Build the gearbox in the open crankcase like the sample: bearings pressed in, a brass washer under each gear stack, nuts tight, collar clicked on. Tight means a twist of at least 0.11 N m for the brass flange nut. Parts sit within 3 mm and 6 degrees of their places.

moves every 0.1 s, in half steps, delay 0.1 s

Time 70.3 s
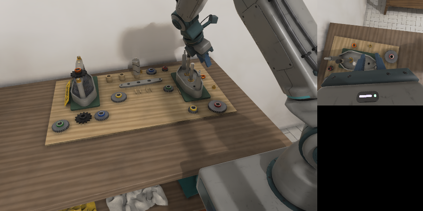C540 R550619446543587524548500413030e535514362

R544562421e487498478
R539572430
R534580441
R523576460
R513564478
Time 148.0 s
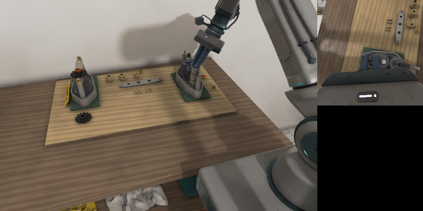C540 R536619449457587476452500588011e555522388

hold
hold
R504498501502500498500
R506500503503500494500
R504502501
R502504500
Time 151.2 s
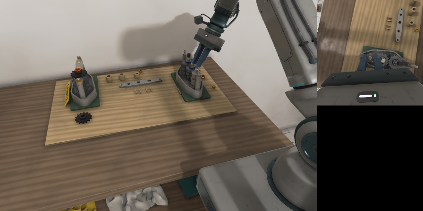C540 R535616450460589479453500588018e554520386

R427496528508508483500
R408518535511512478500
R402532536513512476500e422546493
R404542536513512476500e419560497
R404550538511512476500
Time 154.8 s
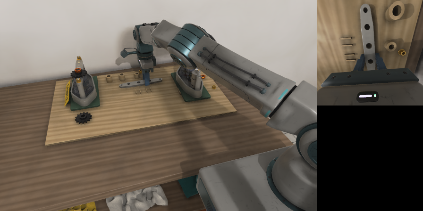C540 R485652469500600500473500596032e522571392

R518434499500484500500
R538410501500464500500
R561406502500444500500
R577412501498430500500e524410485
R585418500498422500500
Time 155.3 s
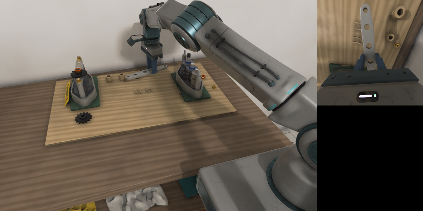C540 R497633469500600501440499580032e525552388

R589426502500420498500
R589430502500418498500
R591438501500416500500
R589446500500416500500
R589456502500420500500
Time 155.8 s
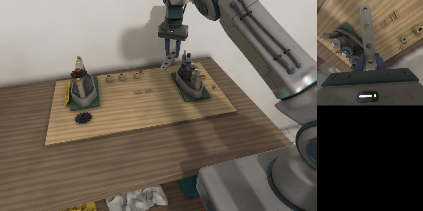C540 R519616469500600501402499520032e537532386

R583468503500426498500
R563492503500442498500
R540512500498460500500
R518514499498480500500
hold
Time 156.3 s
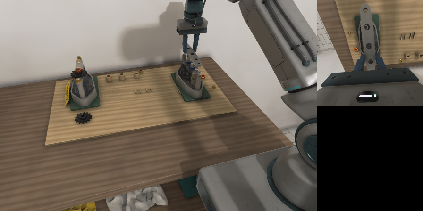C540 R533615469499600500403500476032e546526387

hold
hold
R500504500
R502508498
R500512498
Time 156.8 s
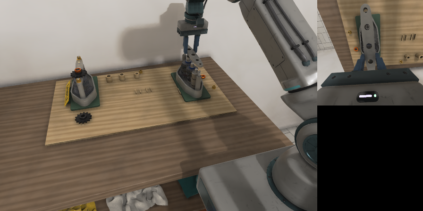C540 R533615469500600500403500476032e546527388

R500512498
R500516500
R502520500
R500524500
R500524500
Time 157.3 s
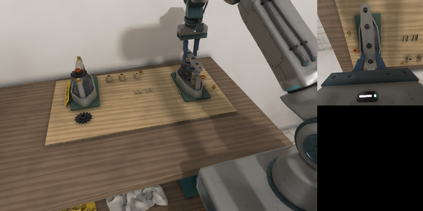C540 R533620469500600500403500476032e546528389

R500524500
R502524500
R500520498
R500514498
hold
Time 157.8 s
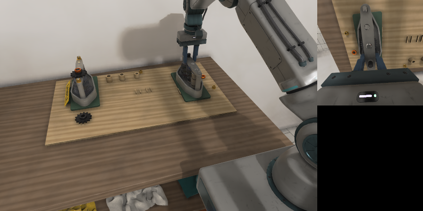C540 R533625469500600500403500476032e545530390

R500504500
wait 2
R500506500500500500514
R500506500500500500507
R500502500
hold
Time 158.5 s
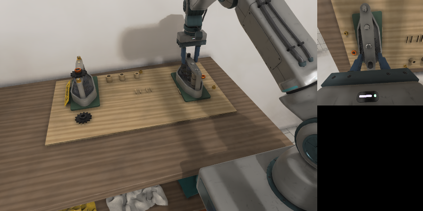C540 R533626469500600500403500476038e545530390

R500482500500502500500
R498452500e498486486
R488432504498514498500
R473434508492532499500
R458456516486552500500
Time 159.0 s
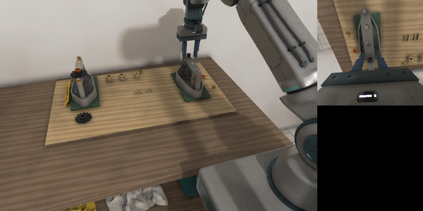C540 R531616469500600499402500483039e544529388

R446476522484568500500
R441490522482576501500
R437502523480578505500
R439512523481580509500
R439518523483580510500
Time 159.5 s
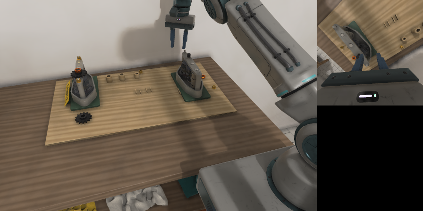C540 R517612475494599486409500542039e544547400

R437522523486578512500
R437526525488578516500
R437530527490580518500
R437532527493580519500
R435536527493580519500
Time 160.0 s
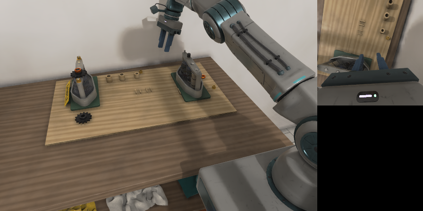C540 R503617481474596486451500587039e546559405

R435538529497580521500
R437544529501580520500
R437548529503580520500e453480464
R439554529505580520500
R439564529508580517500
